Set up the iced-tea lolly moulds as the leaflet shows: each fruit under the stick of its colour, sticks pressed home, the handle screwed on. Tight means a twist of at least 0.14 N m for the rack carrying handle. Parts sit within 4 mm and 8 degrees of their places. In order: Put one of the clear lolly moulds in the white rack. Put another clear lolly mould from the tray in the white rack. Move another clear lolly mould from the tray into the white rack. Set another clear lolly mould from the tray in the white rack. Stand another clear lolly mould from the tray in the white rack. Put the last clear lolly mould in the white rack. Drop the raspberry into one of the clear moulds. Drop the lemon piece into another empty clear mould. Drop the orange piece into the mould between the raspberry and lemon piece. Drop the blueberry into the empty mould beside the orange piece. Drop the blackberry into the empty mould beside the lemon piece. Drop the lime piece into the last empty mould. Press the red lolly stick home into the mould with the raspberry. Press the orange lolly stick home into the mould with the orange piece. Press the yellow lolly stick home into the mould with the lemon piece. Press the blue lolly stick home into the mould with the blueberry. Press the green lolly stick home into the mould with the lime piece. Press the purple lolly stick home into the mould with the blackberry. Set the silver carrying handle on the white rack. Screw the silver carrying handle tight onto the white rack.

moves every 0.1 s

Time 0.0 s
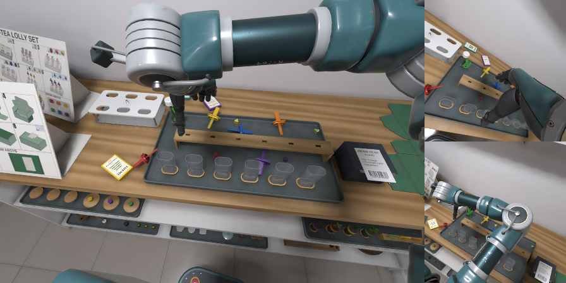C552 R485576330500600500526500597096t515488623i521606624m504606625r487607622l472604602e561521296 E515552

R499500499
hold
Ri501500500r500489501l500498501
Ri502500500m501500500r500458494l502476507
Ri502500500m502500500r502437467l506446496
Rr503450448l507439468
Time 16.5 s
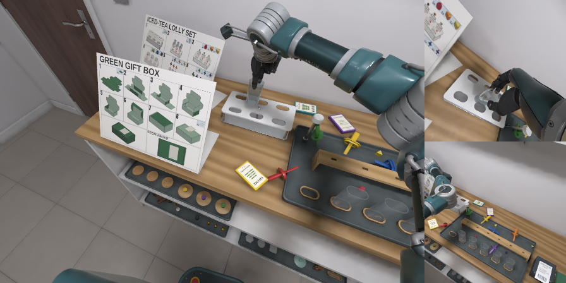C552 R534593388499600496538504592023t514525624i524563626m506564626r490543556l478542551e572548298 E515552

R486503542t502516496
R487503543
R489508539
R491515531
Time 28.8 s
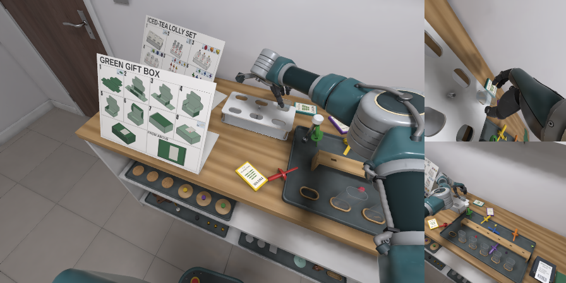C552 R566613390546588486539495592055t515511625i524581625m506582625r490540566l479539559e569555299 E515552

R498464484501500504500
R497473472503500508500
R496483461504500512500
R495489456504500514500
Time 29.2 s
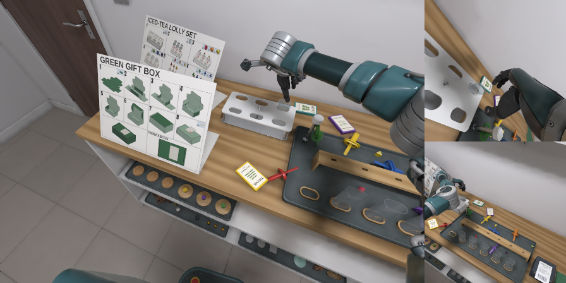C552 R565602380536593490539495592055t515511625i524581625m506582625r490540566l479539559e583547292 E515552

R493491454503500514500
R491492453503500514500
R491493452504500514500
R492494452504500515500
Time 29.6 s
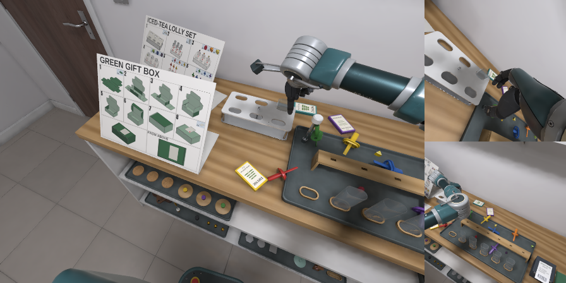C552 R561598362518598496539497592055t515511625i524581625m506582625r490540566l479539559e599546279 E515552

R496495453503500515500
R501497455503500514500
R510501457503500511500
R518505459503500509500
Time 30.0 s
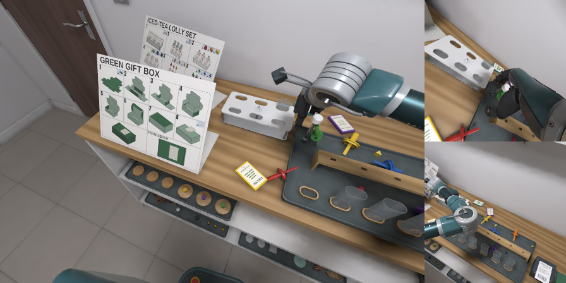C552 R561597344499600502539499592055t515511625i524581625m506582625r490540566l479539559e612549261 E515552

R524507461502500508500
R526507463502500508500
R528505463502500507500
R529506462502500507500
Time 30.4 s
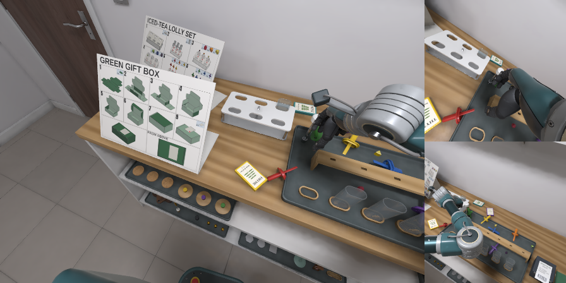C552 R572600328488599506539500592055t515511625i524581625m506582625r490540566l479539559e620553238 E515552

R529506461503500507500
R529507459503500507500
R527507460503500507500
R525507462503500507500
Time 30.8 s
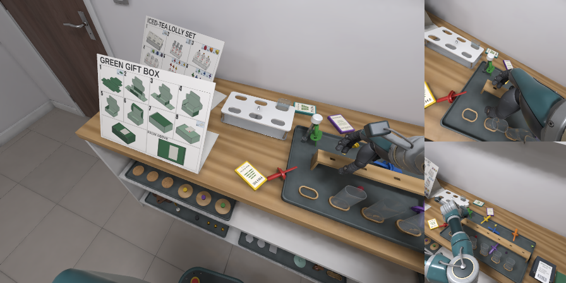C552 R584603312478597510539499592055t515511625i524581625m506582625r490540566l479539559e621554210 E515552

R523509465503500507500e487501442
R521513468502500507500e485501450
R515524478501500505500
R507534488
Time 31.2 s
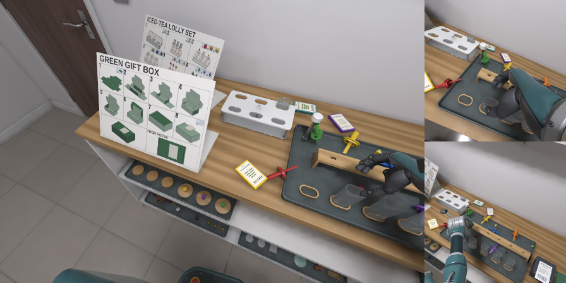C552 R592607300469594514539500592055t515511625i524581625m506582625r490540566l479539559e616553191 E515552

R502534496500500500500
R500525498
R499513499
hold
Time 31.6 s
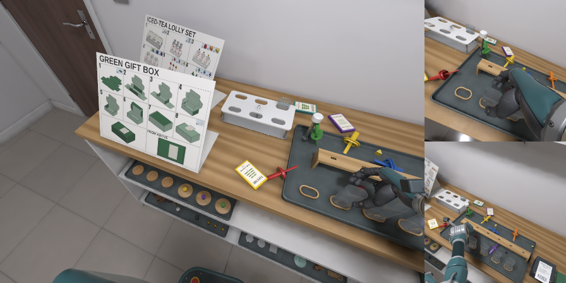C552 R593618299469594513539500592055t515511625i524581625m506582625r490540566l479539559e616552191 E515552

hold
hold
Rt500505500i500495500m500495500
hold
Rt500505500i500495500m500495500
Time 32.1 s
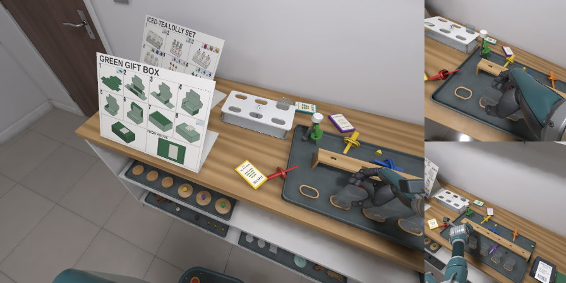C552 R593618299469594513539500592047t515515625i524577625m506577625r490540566l479539559e616552191 E515552

Rt500504500i500495500m500495500
Rt500504500i500495500m500495500
Rt500504500i500495500m500495500
Rt500505500i500495500m500495500
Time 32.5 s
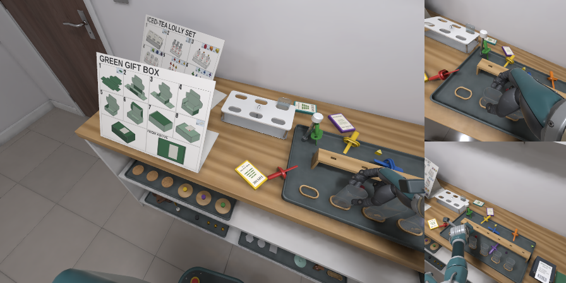C552 R593618299469594513539500592038t515519625i524572625m506572625r490540566l479539559e616552191 E515552

Rt500505500i500495500m500495500
Rt500505500i500495500m500495500
Rt500505500i500495500m500495500
Rt500505500i500495500m500495500
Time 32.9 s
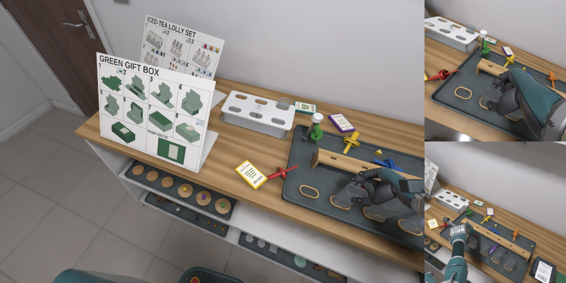C552 R593618299469594513539500592027t515524625i524566625m506566626r490540566l479539559e616552191 E515552

Rt500501500i500499500m500497500
Rt500508498i499497499m500497498
Rt501515496i499495498m500495497r500500497l500500498
Rt501520494i498492497m500493496
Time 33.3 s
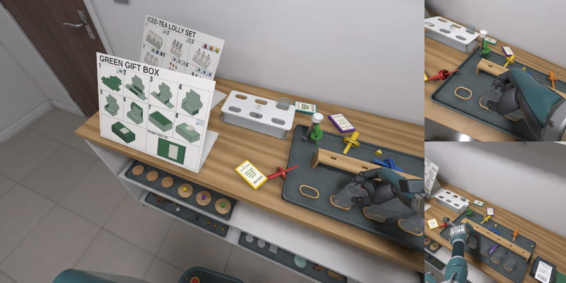C552 R593618299469594513539500592024t515526625i524565625m506565625r490540565l479539559e616552191 E515552

Rt501518495m500492497r500500497l501500497
Ri499491498m500491497r500500497
R498494500l501500498
R498484500r500500497l500500498
